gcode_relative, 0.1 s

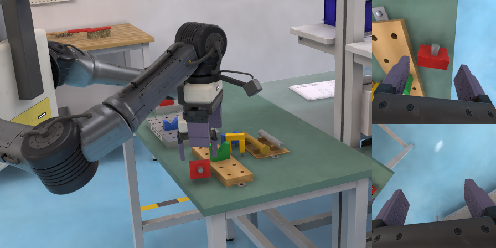R 576 -159 305, 0 0 -100, 0 -100 0, 94. L 445 232 88, 0 1 -100, -94 -34 0, 76. Base. Camera 846 -1174 699, -27 90 -34, 96 27 -7

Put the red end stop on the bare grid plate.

T2 G91 G1 X0.0 Y-0.1 Z-3.1
